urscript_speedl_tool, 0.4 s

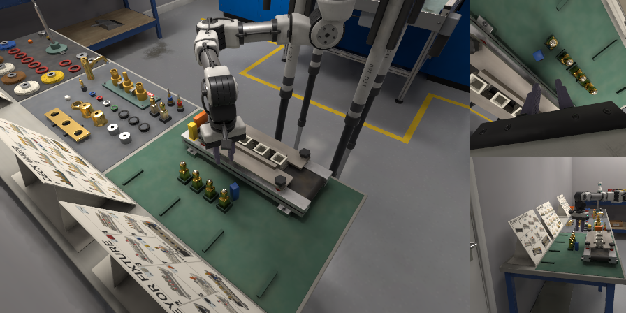R -31 578 540, 0 100 0, -94 0 -35, 30. Base. Camera 715, 0 73 69, 100 0 0

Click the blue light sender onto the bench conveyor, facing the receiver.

speedl(in_tool([0.104, -0.022, 0.050, 0.01, -0.01, -0.47]), a=5)
rq_move(186)
set_base([0.000, 0.000, 0.000])
